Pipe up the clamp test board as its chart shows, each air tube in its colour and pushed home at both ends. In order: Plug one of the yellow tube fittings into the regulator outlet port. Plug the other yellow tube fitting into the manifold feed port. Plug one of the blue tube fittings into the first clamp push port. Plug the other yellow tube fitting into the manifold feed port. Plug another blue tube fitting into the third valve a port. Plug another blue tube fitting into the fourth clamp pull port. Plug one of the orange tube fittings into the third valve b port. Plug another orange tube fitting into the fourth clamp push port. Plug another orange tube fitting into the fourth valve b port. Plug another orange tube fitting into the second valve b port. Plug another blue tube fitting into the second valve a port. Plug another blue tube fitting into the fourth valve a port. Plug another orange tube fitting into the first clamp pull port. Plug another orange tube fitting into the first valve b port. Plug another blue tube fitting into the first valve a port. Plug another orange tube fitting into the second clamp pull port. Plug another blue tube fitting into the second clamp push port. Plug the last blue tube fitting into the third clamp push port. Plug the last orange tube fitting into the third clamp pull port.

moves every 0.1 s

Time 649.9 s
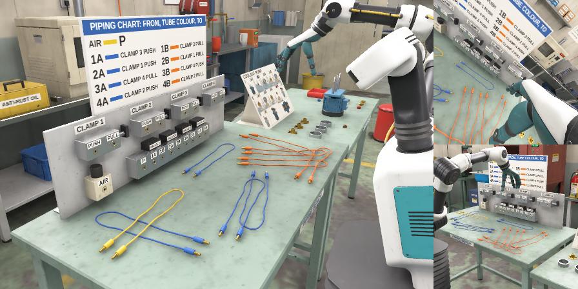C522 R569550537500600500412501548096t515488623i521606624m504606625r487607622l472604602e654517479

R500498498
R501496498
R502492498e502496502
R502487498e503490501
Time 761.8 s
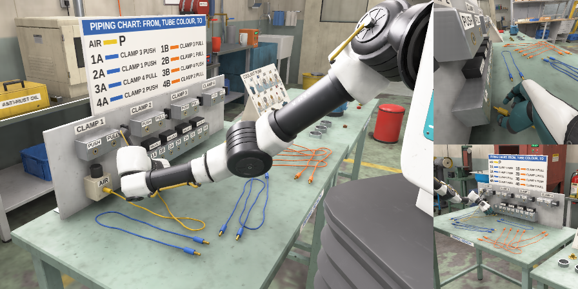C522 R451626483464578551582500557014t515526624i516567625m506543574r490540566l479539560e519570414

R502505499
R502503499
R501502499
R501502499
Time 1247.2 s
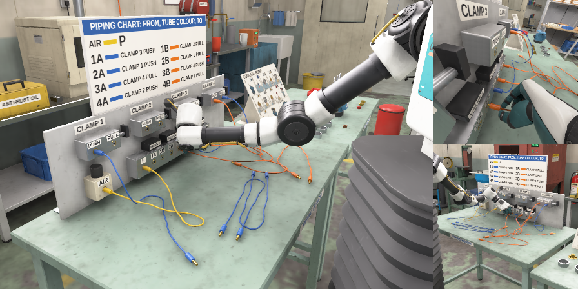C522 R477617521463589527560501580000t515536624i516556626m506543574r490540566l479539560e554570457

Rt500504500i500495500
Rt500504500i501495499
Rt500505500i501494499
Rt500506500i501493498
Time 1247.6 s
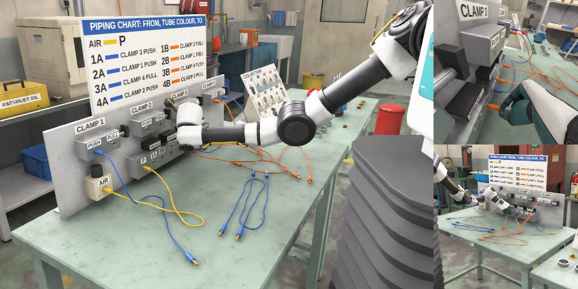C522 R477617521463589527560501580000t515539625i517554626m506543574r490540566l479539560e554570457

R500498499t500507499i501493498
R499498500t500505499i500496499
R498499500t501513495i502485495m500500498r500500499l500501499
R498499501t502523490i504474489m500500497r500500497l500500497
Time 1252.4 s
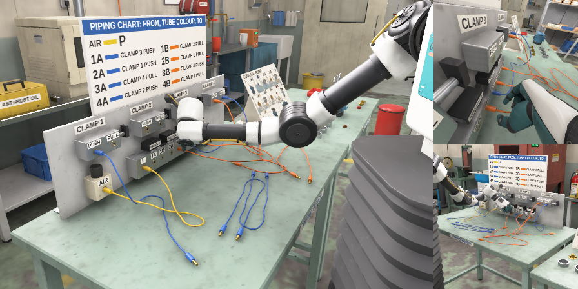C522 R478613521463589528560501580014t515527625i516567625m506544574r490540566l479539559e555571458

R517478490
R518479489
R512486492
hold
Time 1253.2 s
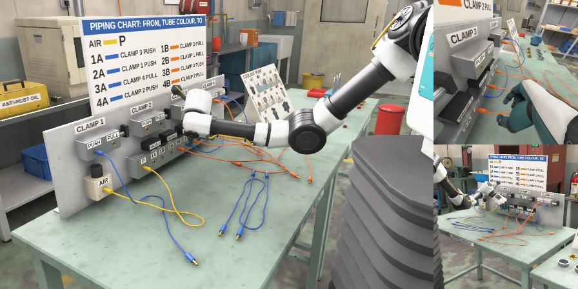C522 R484606517463589527560501580014t515527625i516567625m506544574r490540566l479539559e562576458

B508513509
B516526517
R497497494501500500500 B522538525
B526544529
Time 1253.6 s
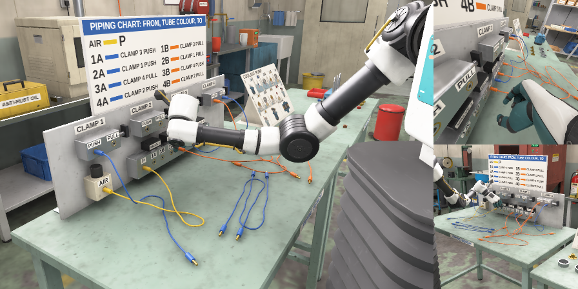C522 R469606497461589525555501583014t515527625i516567625m506544574r490540566l479539559e553576445

B527546530
B524540526
B518531520
B511518512
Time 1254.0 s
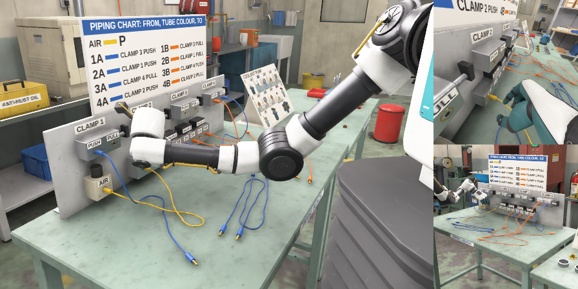C522 R452606469460588523549500587014t515526625i516567625m506544574r490540566l479539559e538576423

hold
hold
hold
hold
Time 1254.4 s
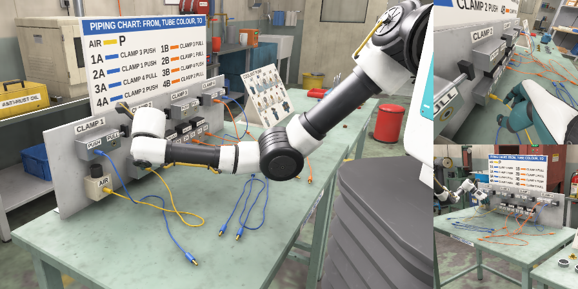C522 R452606471459589522549501587014t515527625i516567625m506544574r490540566l479539559e537576422

hold
hold
hold
hold
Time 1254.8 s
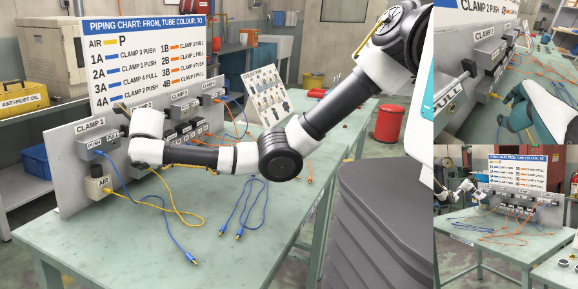C522 R452606469459589523549500587014t515527625i516567625m506544574r490540566l479539559e537576421

hold
hold
R501498499
R502499497500498500500
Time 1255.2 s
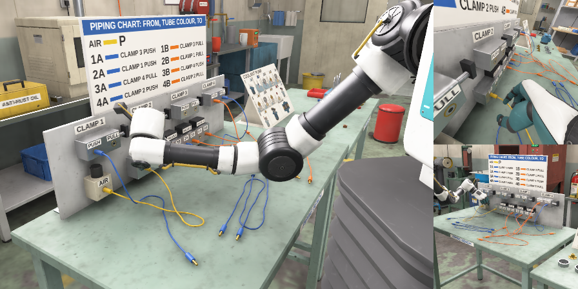C522 R452606469459589522549500587014t515527625i516567625m506544574r490540566l479539559e537576421

R505501494500494500500
R510504492500490500500
R515506490500485501500
R517506488500482501500
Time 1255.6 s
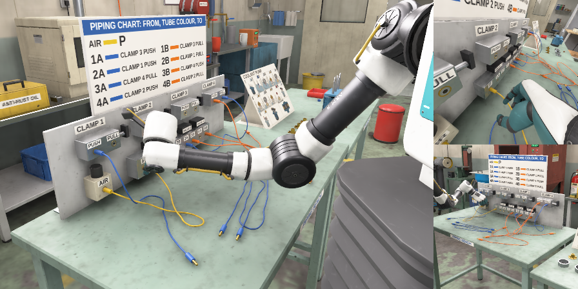C522 R456608466456588515534501594014t515527625i516567625m506544574r490540566l479539559e545581423

R519505486500481501500
R519504485500481501500
R519504485500481501500
R518505485501481500500
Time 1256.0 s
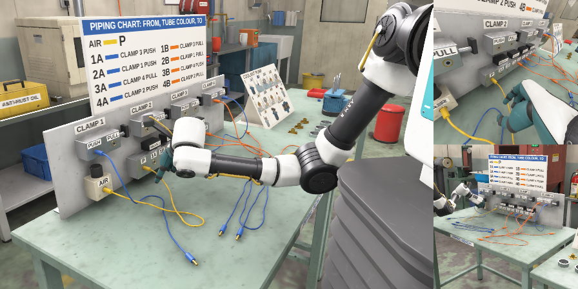C522 R463611460452588503507501600014t515527625i516567625m506544574r490540566l479539559e561588427

R518505486501481500500
R519504486500481500500
R520503485500481501500
R520503484500481501500
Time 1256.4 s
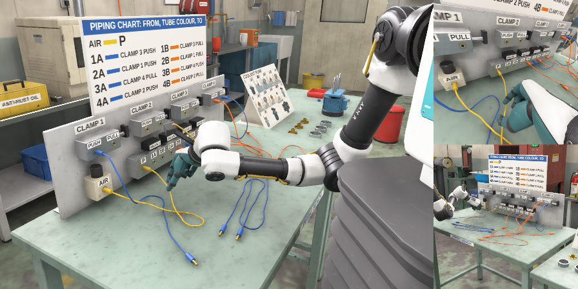C522 R471613453453588491480500598014t515526625i516567625m506544574r490540566l479539559e575590432

R521503483500480500500
R521502483500480500500
R521502483501481500500
R520502483501481500500
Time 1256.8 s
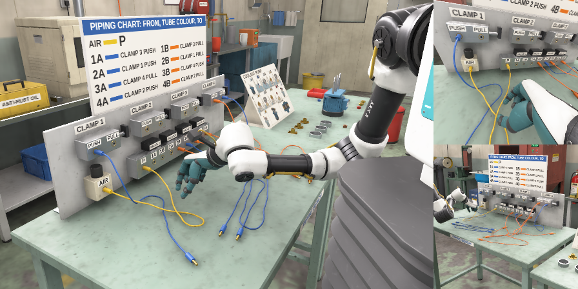C522 R480615446457588479454499589014t515526625i516567625m506544574r490540566l479539559e590587440

R520501483500481500500
R521501482500481500500
R521501482500481500500
R521501481500481499500
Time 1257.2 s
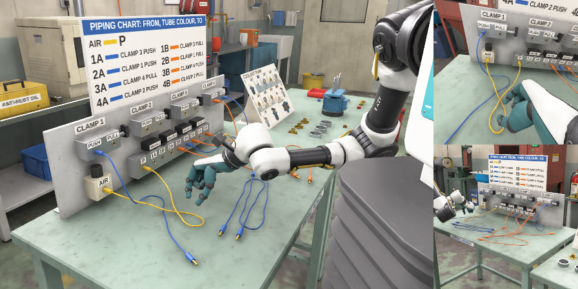C522 R489616439464588469432499573014t515527625i516567625m506544574r490540566l479539559e601581448

R521501481500481499500
R522503481500481499500
R522506482500481499500
R522507483500482500500
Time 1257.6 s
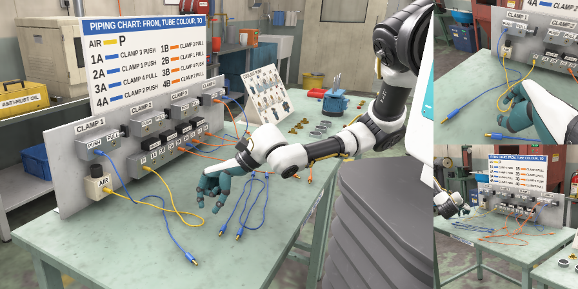C522 R497617432474589462417499555014t515526625i516567625m506544574r490540566l479539559e609573456

R522508486499484500500
R519509488499486499500
R515508491499489499500
R510506493500493500500
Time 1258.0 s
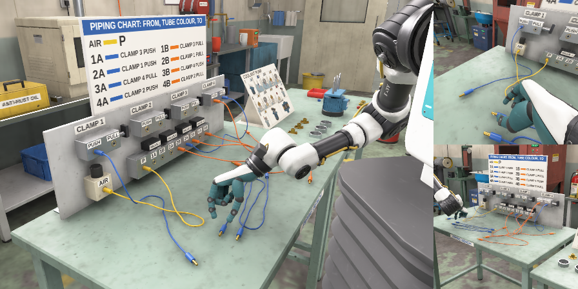C522 R506621427483588456407500536014t515527625i516567625m506544574r490540566l479539559e613567461

R505503496500496500500
hold
hold
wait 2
R498499499
